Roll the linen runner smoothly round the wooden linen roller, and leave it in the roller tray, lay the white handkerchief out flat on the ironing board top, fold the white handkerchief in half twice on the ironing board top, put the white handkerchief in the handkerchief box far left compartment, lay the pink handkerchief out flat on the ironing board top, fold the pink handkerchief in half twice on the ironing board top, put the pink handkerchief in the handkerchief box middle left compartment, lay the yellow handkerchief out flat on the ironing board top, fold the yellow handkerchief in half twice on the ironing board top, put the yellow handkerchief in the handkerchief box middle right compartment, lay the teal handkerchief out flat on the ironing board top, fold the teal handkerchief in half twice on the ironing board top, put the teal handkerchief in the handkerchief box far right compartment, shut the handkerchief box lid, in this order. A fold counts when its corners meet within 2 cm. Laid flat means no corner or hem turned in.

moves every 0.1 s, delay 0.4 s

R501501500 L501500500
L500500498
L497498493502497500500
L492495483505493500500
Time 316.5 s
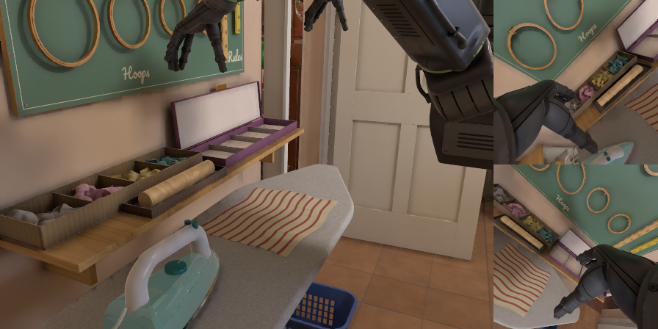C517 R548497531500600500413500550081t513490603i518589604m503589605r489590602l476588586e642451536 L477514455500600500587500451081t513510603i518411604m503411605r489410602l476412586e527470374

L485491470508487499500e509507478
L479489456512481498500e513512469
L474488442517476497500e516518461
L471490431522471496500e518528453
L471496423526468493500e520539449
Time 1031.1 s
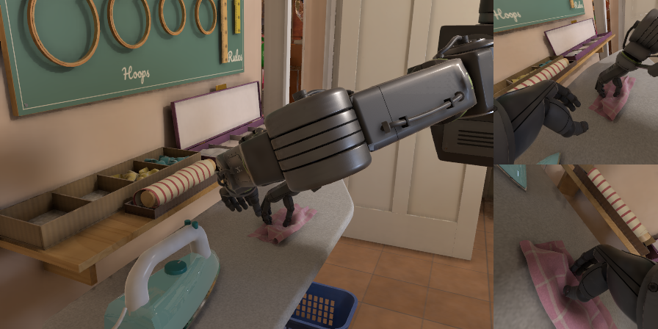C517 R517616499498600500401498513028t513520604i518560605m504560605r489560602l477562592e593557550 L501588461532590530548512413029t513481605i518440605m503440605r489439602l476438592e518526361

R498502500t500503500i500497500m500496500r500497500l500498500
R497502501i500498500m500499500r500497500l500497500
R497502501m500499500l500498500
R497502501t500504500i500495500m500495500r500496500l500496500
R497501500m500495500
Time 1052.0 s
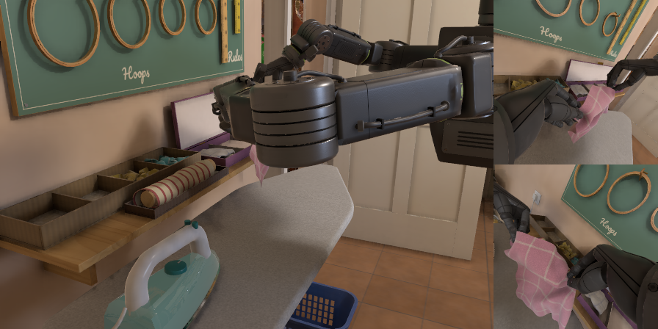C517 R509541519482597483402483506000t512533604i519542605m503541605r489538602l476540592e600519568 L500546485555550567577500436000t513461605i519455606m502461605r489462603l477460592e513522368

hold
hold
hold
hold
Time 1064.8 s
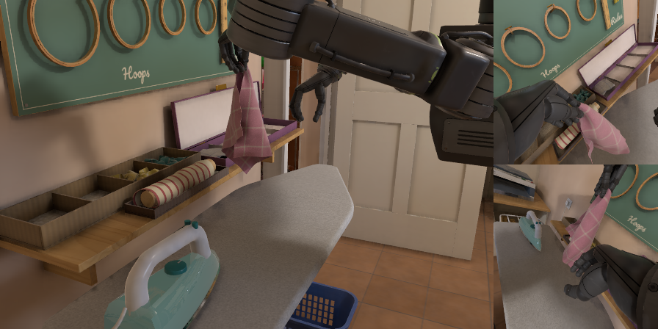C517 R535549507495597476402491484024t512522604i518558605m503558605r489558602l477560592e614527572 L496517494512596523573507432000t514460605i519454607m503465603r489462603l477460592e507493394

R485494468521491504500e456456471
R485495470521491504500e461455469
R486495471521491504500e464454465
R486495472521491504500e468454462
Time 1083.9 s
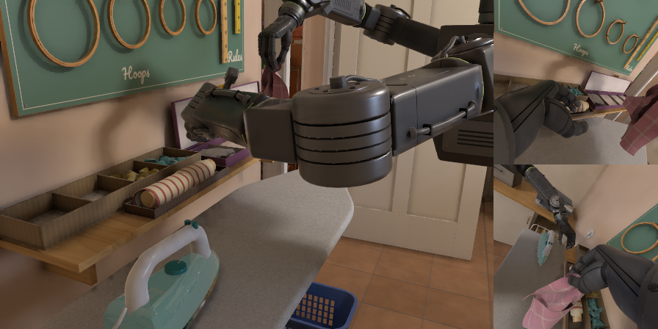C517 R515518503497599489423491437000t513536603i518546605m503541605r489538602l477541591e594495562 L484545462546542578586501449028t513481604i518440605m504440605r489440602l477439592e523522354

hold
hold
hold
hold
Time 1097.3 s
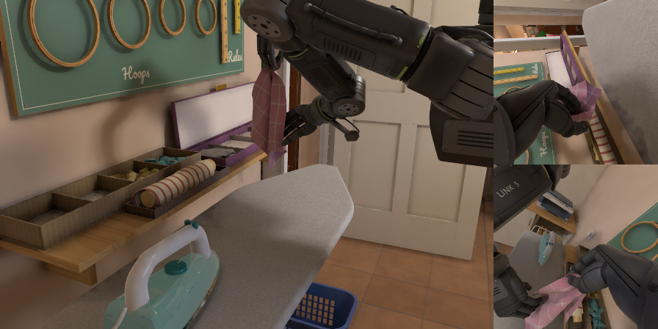C517 R515518505498599487423490437000t513536603i518546605m503541605r489538602l477541591e594496562 L521561498423564506492500400027t512480604i518441605m504440605r489440602l477439592e511488428

hold
hold
hold
hold
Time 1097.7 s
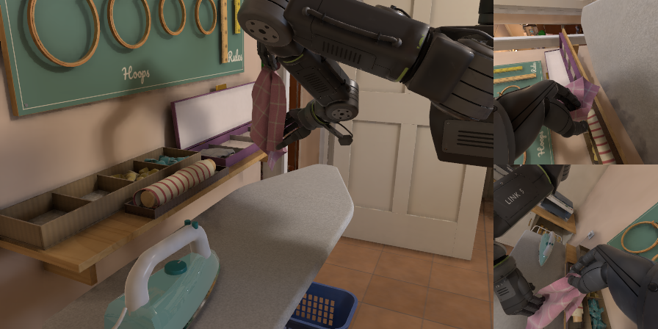C517 R515518505498599487423490437000t513536603i518546605m503541605r489538602l477541591e594496562 L518564499423564506492500400027t512480604i518441605m504440605r489440602l477439592e510490427

hold
hold
hold
hold
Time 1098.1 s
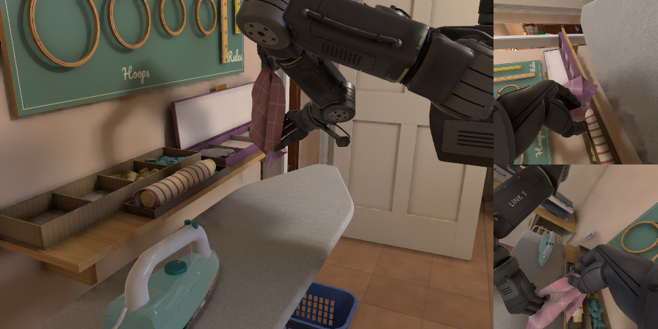C517 R515518505498599487423490437000t513536603i518546605m503541605r489538602l477541591e594496562 L517564499424565506492500400027t512480604i518441605m504440605r489440602l477439592e509490426

hold
Lt500497500i500504500m500504500r500505500l500503500
L502500499i500502500m500501500r500506500l500506500
Lt500501500i500501500r500503500l500503500
Lt500499500i500501500m500501500r500502500l500503500
Lt501493498i500505499m500503499r500504500l500504500
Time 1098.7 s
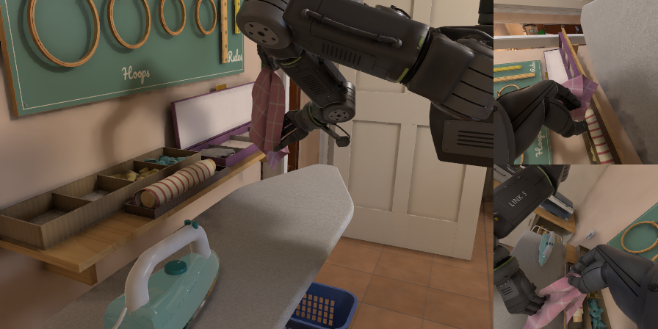C517 R515518505498599487423490437000t513536603i518546605m503541605r489538602l477541591e594496562 L517564499424565506492500400027t512480604i518441605m504440605r489440602l477439592e509490426

Lt500497500i500503500m500503500r500500499l500500499
Lt500496499i500503499r500503500l500503500
Lt500503501i500499500m500500501r501500500l501500500
Lt500498501i500503500m500505500r500502500l500502500
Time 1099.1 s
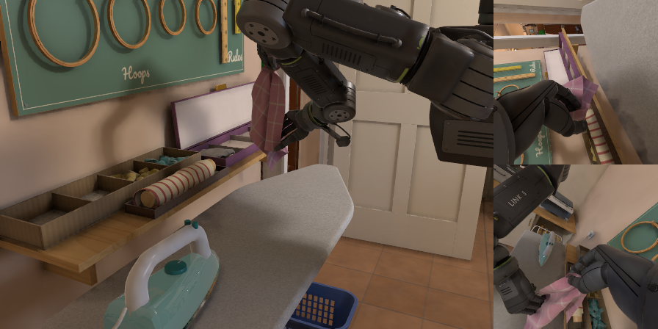C517 R515518505498599487423490437000t513536603i518546605m503541605r489538602l477541591e594496562 L518564499424565506492500400024t512479604i518443605m504442605r489445602l477443592e509490426

L501500499r500502500l500502500
Lt500496500
L501499499t500496499r500503500l500503500
Lt500499500i500499500r500503500l500504500
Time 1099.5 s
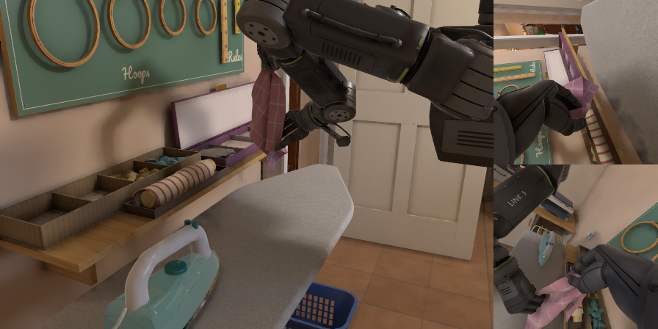C517 R515518505498599487423490437000t513536603i518546605m503541605r489538602l477541591e594496562 L518564499424565506492500400017t513476604i518446605m504445606r490447602l477446592e509490426

Lt500496500i500504500m500505500r500505500l500506500
Lr500505500l500506500
Lt500496500m500505500r500506500l501506500
Lt500496500i500505500m500505500r500506500l501506500
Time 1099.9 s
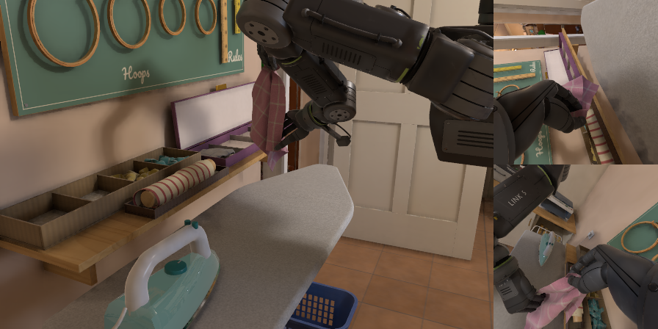C517 R515518505498599487423490437000t513536603i518546605m503541605r489538602l477541591e594496562 L518564498424565506492500400010t513471604i518449605m504449605r490451602l476449592e509490426

Lt500496500m500505500r500506500l500505500
Lt500496500i500505500m500505500
Lt500495500i500505499m500506499
Lt500494499i500506498m500505499
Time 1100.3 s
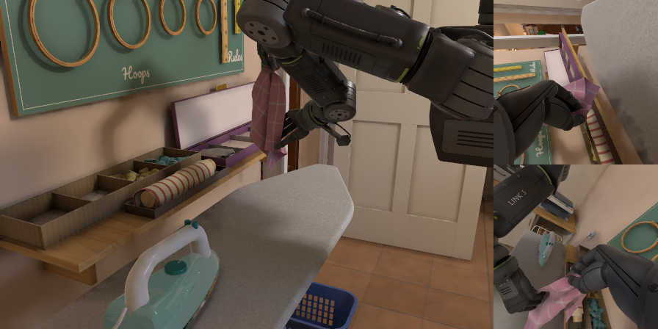C517 R515518505498599487423490437000t513536603i518546605m503541605r489538602l477541591e594496562 L518564498424565506492500400002t513468604i518453605m504455605r489456603l477456592e509490426

Lt500494499i500506498
Lt500490497i499505499m500504498r500501500
Lt501482493i498508497m500506496
Lt502476489i498512495m501508495
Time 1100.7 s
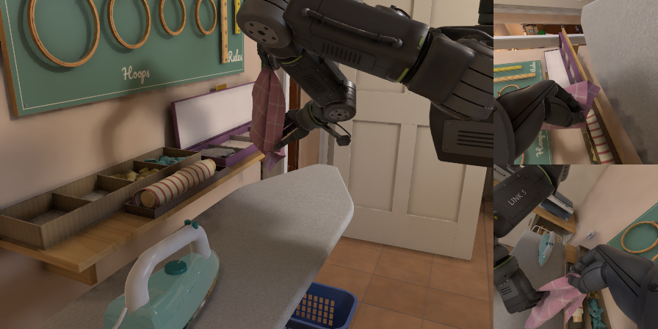C517 R515518505498599487423490437000t513536603i518546605m503541605r489538602l477541591e594496562 L518564498424565506492500400000t513467606i518456606m503458606r489461602l476460592e509490426

hold
Lt502478490
hold
Lm500508496
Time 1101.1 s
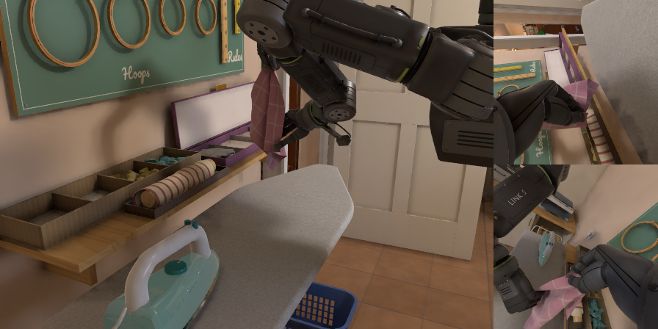C517 R515518505498599487423490437000t513536603i518546605m503541605r489538602l477541591e594496562 L518564498424565506492500400000t513465605i517457606m502459606r489462603l476460592e509490426

hold
hold
hold
hold
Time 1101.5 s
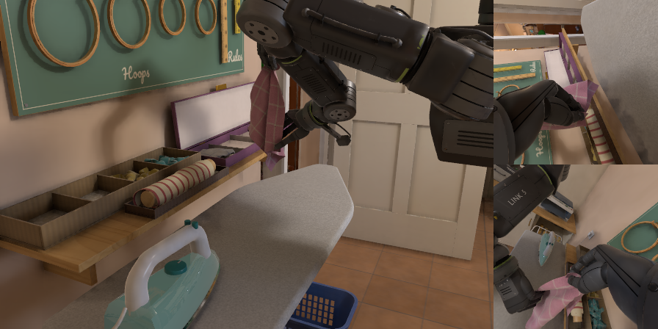C517 R515518505498599487423490437000t513537603i518546605m503541605r489538602l477541591e594496562 L518564498424565506492500400000t513464605i518457606m504459606r489462603l476460592e509490426

hold
hold
hold
hold
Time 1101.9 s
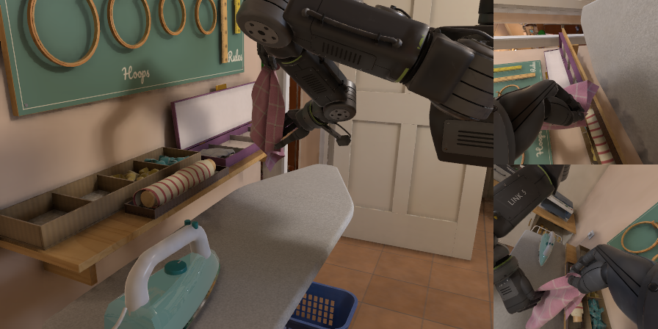C517 R515518505498599487423490437000t513537603i518546605m503541605r489538602l477541591e594496562 L518564498424565506492500400000t513464605i518457606m503459606r489462603l476460592e509490426

hold
R494509500499501500500 L505498496502500496500
R487517501498501500500 L509496492503500491500e497497485
R481524501497502500500 L513495488504500487500e496496477
R480526500497502501500 L513495486504500484500e495497473
R480527500497502501500 L514495485504500484500
R482527500497502501500 L513495486505500483500
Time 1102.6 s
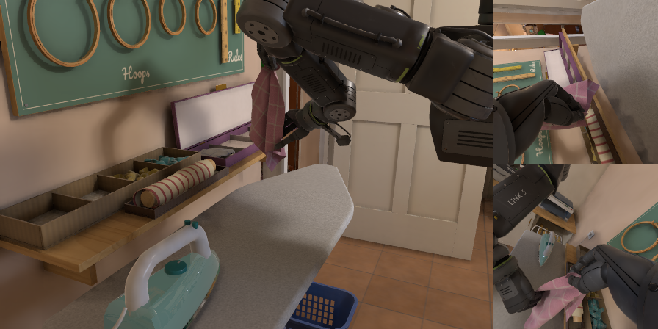C517 R514518505498599487423490437000t513536603i518546605m503541605r489538602l477541591e594496562 L518564498424565506492500400000t513464605i518457606m503459606r489462603l476460592e509490426

R484528500497502500500 L512496486505500483500
R485528500497502500500 L510496486504500484500
R485528500497502501500 L509496487502500484500
R486529499497501501500 L509496488499500484500
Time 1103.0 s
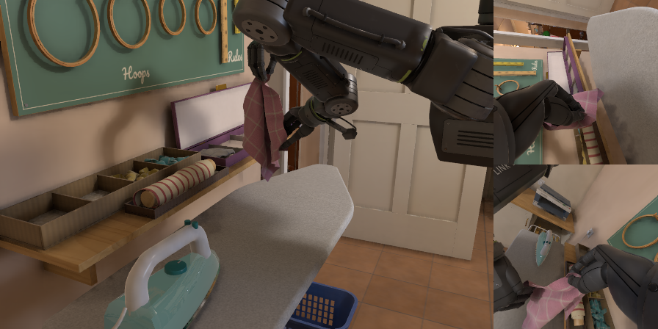C517 R508525505498599484422488438000t513536603i518546605m503541605r489538602l477541591e591500561 L522562495435575509492506400000t513463605i518457606m503459606r489462602l476460592e508489418

R486529499497501501500 L508497489497501484500
R487528499498501502500 L507498489496501483500e505489479
R487528498498502502500e493515496 L506499488496501483500
R488528497498502502500e493513495 L506498488496500483500
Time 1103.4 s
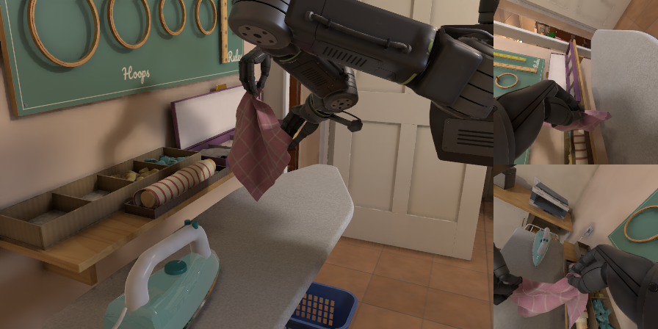C517 R503533505498598481421486440000t513536603i518546605m503541605r489538602l477541591e588505560 L525561491449585513494511401000t513463604i518457606m503459606r489462602l476460592e506490409

R488528497 L505498488495500484500
R488529498498502501500 L504498489495500484500
R487528498498502501500 L503497490495500484500e506492485
R488527498498502501500 L503497490496500483500e503499484
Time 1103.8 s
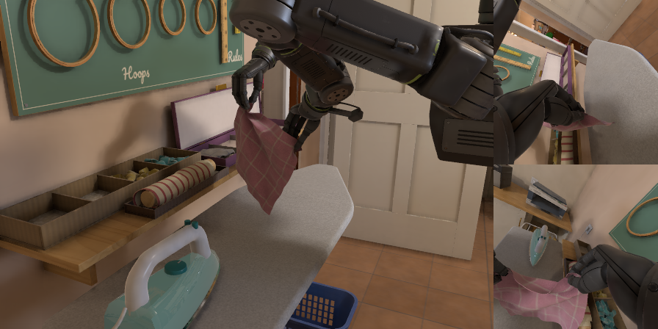C517 R498542505496597478420484442000t513536603i518546605m503541605r489538602l477541591e585511559 L528561487464593510495509401000t513463604i518457606m503459606r489462602l476460592e507488402

R489527497498502502500 L503498491496500483500e501505483
R491525497498501502500 L501499491496500484500e499509484
R494519498 L501500494497501488500e499509489
Rm501495498 Lt502480491
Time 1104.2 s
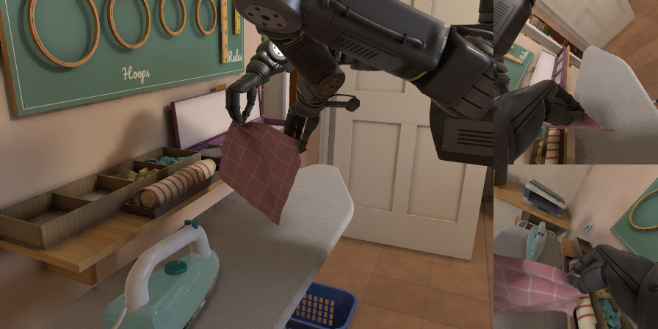C517 R494551504495597476420482443000t513536603i518546605m503541605r489538602l477541591e583515557 L529560484481598505496504400000t513463604i518457606m503459606r489462602l476460592e509484397

hold
Ll502502499
Ri499490496
hold
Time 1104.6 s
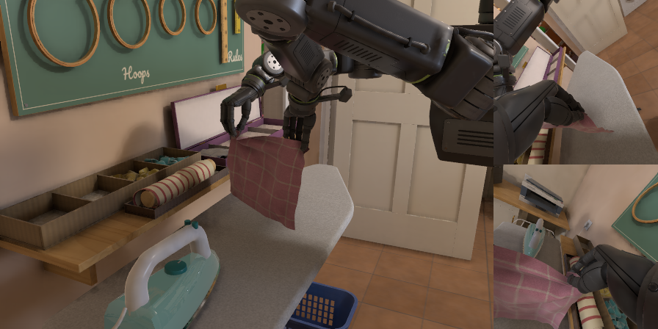C517 R491558503493596474419479445000t515537603i518547605m503540604r489538602l477541591e581520555 L530559481497600501496501400000t513463604i518457606m503459606r489462603l475458593e509486392

R500500500
hold
hold
hold
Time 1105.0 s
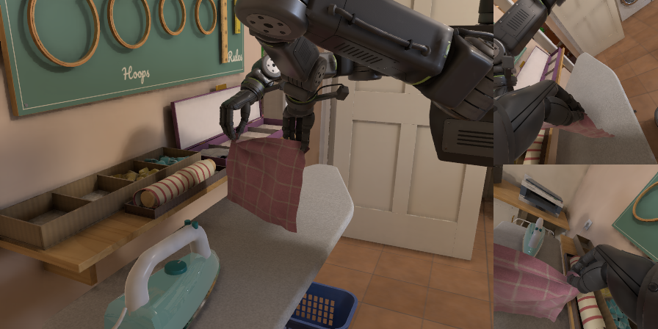C517 R491559503493596473419479445000t515537603i518547605m504539605r489538602l477541591e581521555 L530559481500600500495500400000t513463604i518457606m503459606r489461603l476458593e509487392

hold
hold
hold
hold
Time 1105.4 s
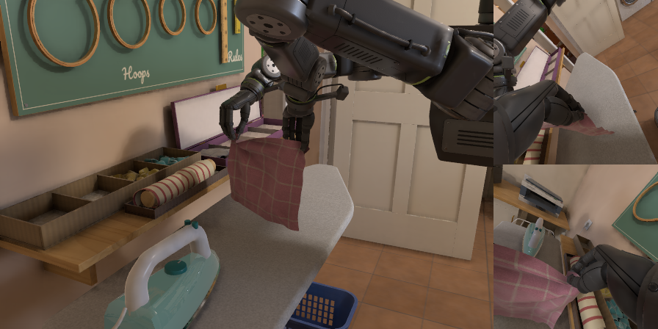C517 R490559503493596473419479445000t515537603i518547605m504539605r489538602l477541591e581521555 L530559481500600500495500400000t513463604i518457606m503459606r489461603l476458593e509487392

hold
hold
hold
hold
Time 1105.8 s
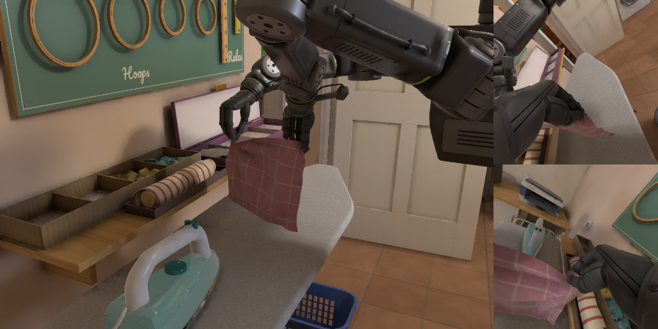C517 R490559503493596473419479445000t515537603i518547605m504539605r489538602l477541591e581521555 L530559481500600500495500400000t513463604i518457606m503459606r489461603l476458593e509487392

hold
hold
hold
hold
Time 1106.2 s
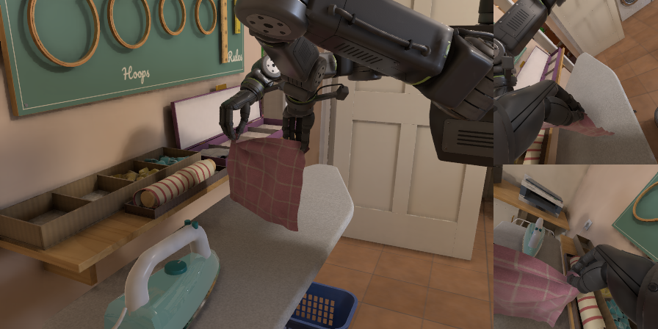C517 R490559503493596473419479445000t515537603i518547605m504539605r489538602l477541591e581521555 L530559481500600500495500400000t513463604i518457606m503459606r489461603l476458592e509487392

hold
R503505503500499501500 L502506501499501501500
R505510505500497501500 L503511504498504501500
R507515508499495501500 L504515507497506501500
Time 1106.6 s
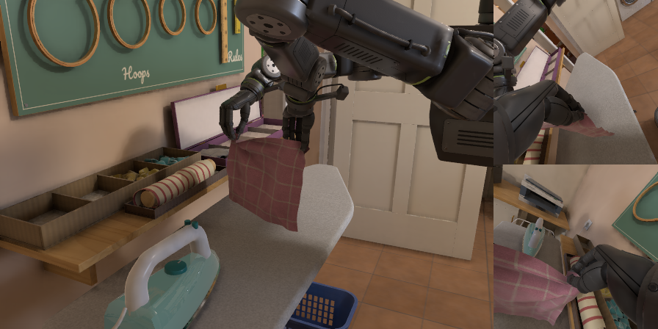C517 R490559503493596473419479445000t515537603i518547605m504539605r489538602l477541591e581521555 L530559481500600500495500400000t513463604i518457606m503459606r489461603l476458592e509487392

R508517510499495501500 L505517510496507501500
R509517511500495502500 L507517511496508501500
R510517513 L508517513496508501500
R511516515500497503500 L510516514496508501500
R511515518500498503500 L511515516497508501500
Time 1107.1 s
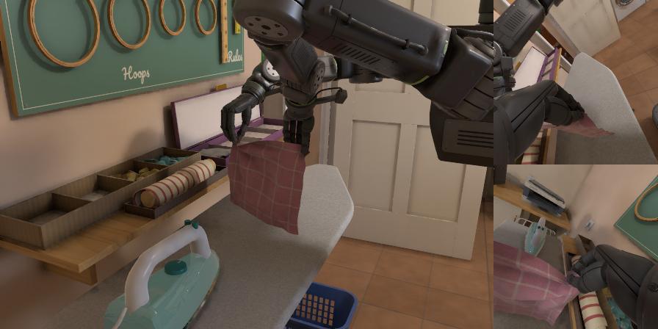C517 R492562504493596473421478443000t515537603i518547605m504539605r489538602l477541591e582523556 L531562482500600498491498400000t513463604i518457606m503459606r489462603l476459592e509487394

R511514519500498503500 L511515517497509501500
R511514520500498503500e514508508 L512515517497509501500
R511514518500498503500 L512514518497508501500
R512515518 L512513518498506501500
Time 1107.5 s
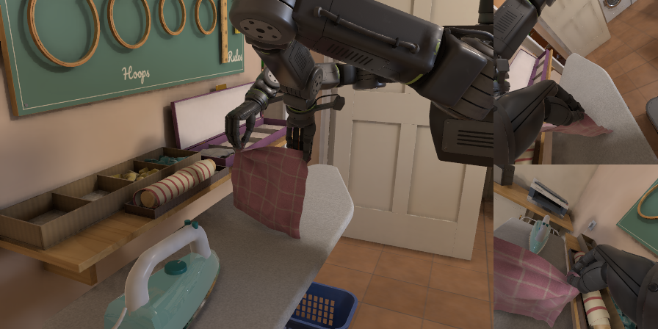C517 R494567508492596473424476440000t515537603i518547605m504539605r489538602l477541591e584527557 L533567486499600494483494402000t513463604i518457606m503459606r489462603l477459592e507488402

R512515517501498503500 L512513519498505501500e502504531
R512515518 L512514519498505501500e503506531
R512515518501498503500 L512515519498505501500e504507530
R511515519 L511516519498505501500e504509529
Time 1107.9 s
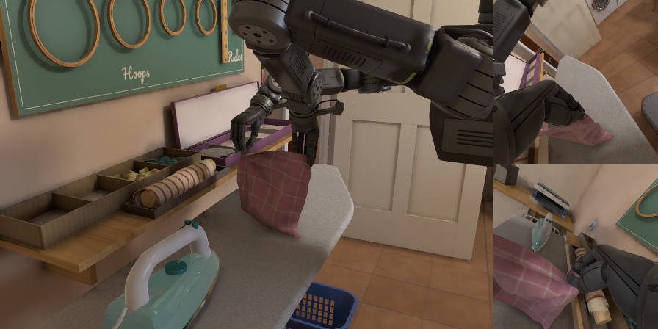C517 R497571514490595472426474438000t515537603i518547605m504539605r489538602l477541591e589531560 L536571492497600491474490404000t513463604i518457606m503459606r489462603l477460592e507490411

R510515519500499502500 L511516519498505501500
R510515518500499502500 L511515518498504501500
R511516517 L511516516499503501500
R511516516 L511516515
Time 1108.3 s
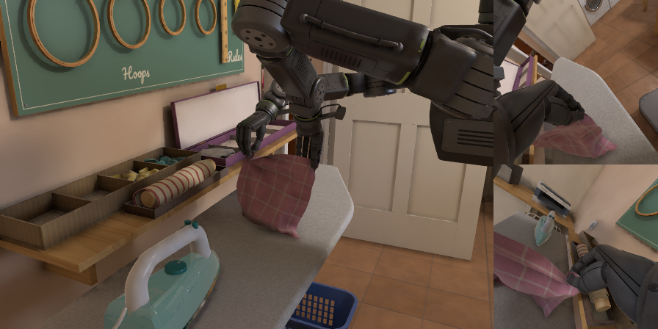C517 R501576520487595473428472437000t515537603i518547605m504539605r489538602l477541591e593533562 L539575498496599488469487406000t513463604i518457606m503459606r489462603l477460592e507492421

R511516515 L510516514e502517517
R510515514 L511515514e499523513
R510515513501500501500 L510515514e498529510
R509514513 L510515514e498532510
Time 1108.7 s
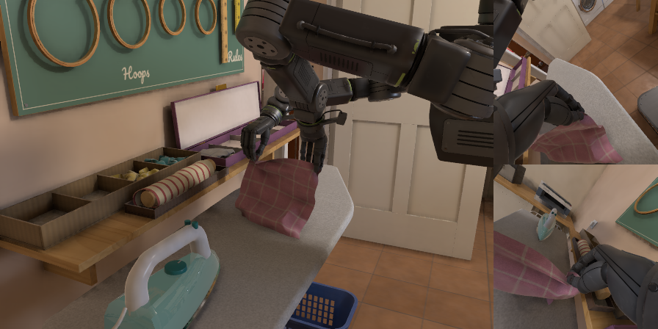C517 R503580526486595472429471436000t515537603i518547605m504539605r489538602l477541591e597537563 L542580503495599486465485408000t513463604i518457606m503459606r489462603l477460592e509495429

R510515513 L509516514e498534508
R509516513 L509516514e500533509
R508517512 L508517513e502528510
R507517511 L508516511
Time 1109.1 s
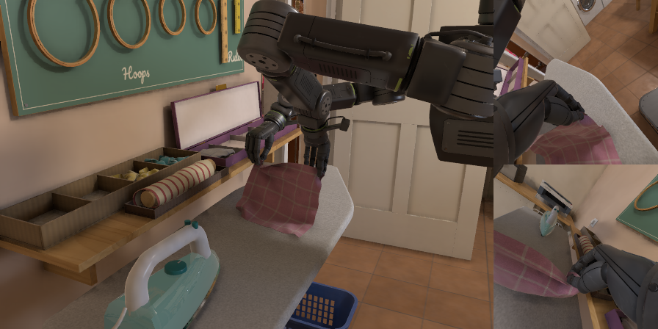C517 R507585531485595473429471436000t515537603i518547605m504539605r489538602l477541591e601540564 L545585508494599486464485408000t513463604i518457606m503459606r489462603l477460592e509503435

L506511508
R503507504
R501503501
hold
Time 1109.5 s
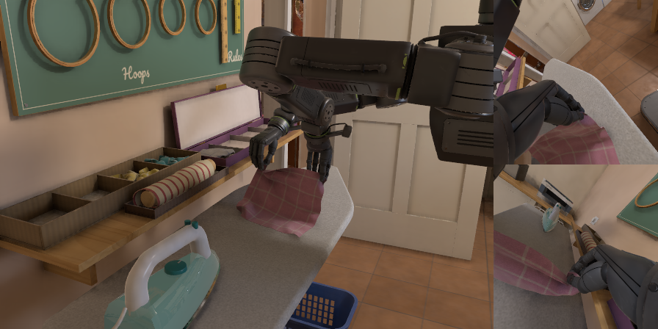C517 R509590534485595473429471436000t515537603i518547605m504539605r489538602l477541591e603541564 L547589512494599486465485408000t513463604i518457606m503459606r489462603l477460592e509511437

hold
hold
hold
hold
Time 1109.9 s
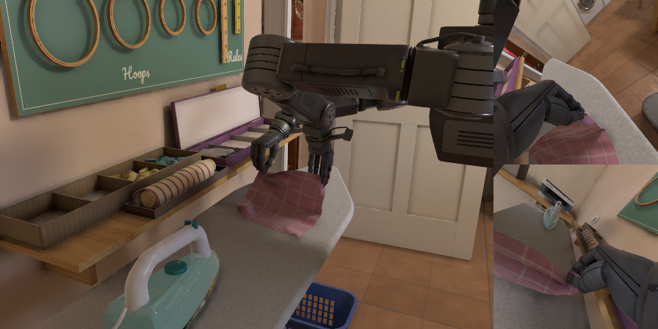C517 R510592536485595473429471436000t515537603i518547605m504539605r489538602l477541591e604543564 L548591514494599486465485408000t513463604i518457606m503459606r489462603l477460592e510514439

R500500498
hold
hold
hold
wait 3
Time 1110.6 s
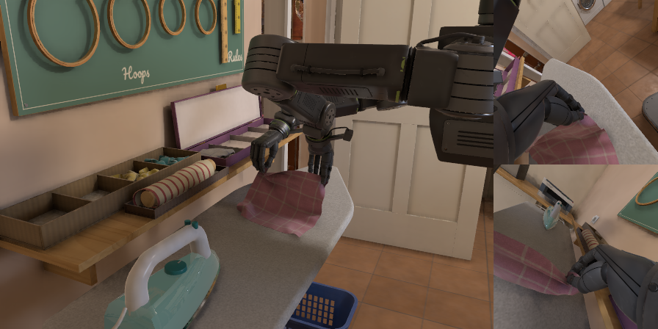C517 R509592536485595473429471436000t515537603i518547605m504539605r489538602l477541591e603543564 L548591514494599486465485408000t513463604i518457606m503459606r489462603l477460592e510514439

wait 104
R503500503 L502501502
R505499506 L504500505
R507499510 L507500508500501500500
R508499511 L508499510
R509499511501499501500 L507499511
R509499511 L507498512501500499500
R508498510 L507498512
R508498511e505495503 L508499511
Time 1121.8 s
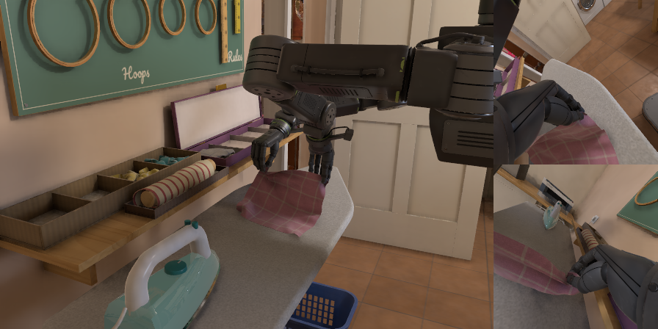C517 R510591537485595473429471436000t515537603i518547605m504539605r489538602l477541591e604543564 L549591515494599486464485408000t513463604i518457606m503459606r489462603l477460592e510514441

R508499511 L509500510
R509499511 L509500510
R509500511 L509500510501501500500
R508500510 L509499510
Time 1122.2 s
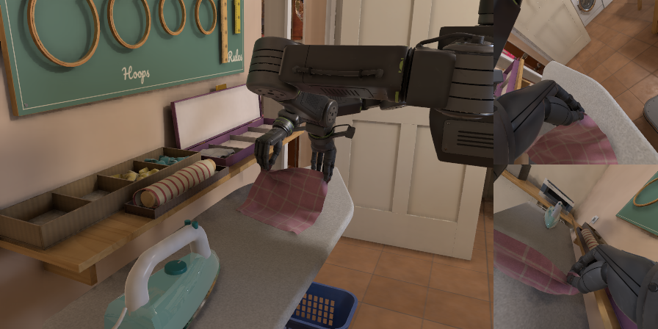C517 R513591541484595474430470435000t515537603i518547605m504539605r489538602l477541591e607543565 L551591519495599487464486408000t513463604i518457606m503459606r489462603l477460592e512515444

R506501507
hold
hold
hold
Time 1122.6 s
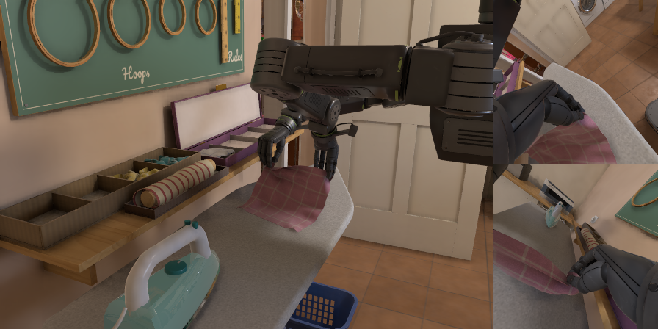C517 R515591544484595474430470435000t515537603i518547605m504539605r489538602l477541591e609541566 L554591523495599487464486408000t512463604i518457606m503459606r489462603l477460592e514515447

hold
hold
hold
hold
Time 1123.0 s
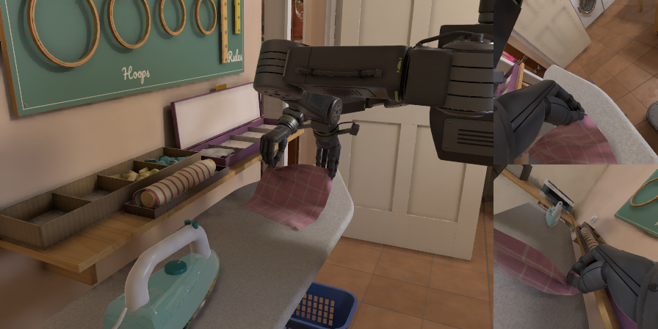C517 R516591547484595474430470435000t515537603i518547605m504539605r489538602l477541591e610541567 L555590525495599488463487408000t512463604i518457606m503459606r489462603l477460592e515516448

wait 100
R499502498501501498500 L497503494501500500500
R498504496502502497500 L493506489502501499500
R496505494503503496500 L490508485504501498500
R495506493503503496500 L488508483505502498500
R494506493504503496500 L488508483505502498500
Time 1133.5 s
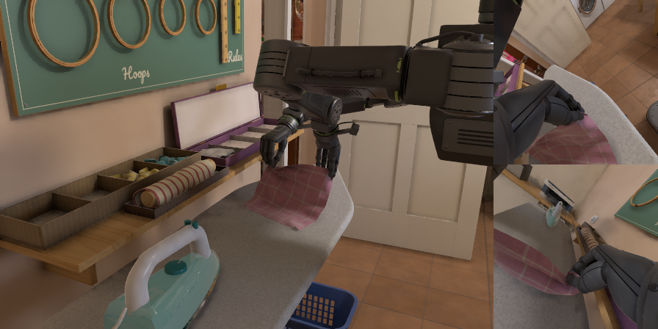C517 R517591547484595474430471435000t515537603i518547605m504539605r489538602l477541591e610541567 L555590525495599488463487408000t512463604i518457606m503459606r489462603l477460592e515516448

R494508494504503496500 L488508483504502498500
R494508493504503495500 L488509484504502498500e490504479
R493509493504504495500 L489510483504502498500e491504480
R493509492504504495500 L488510483505502498500
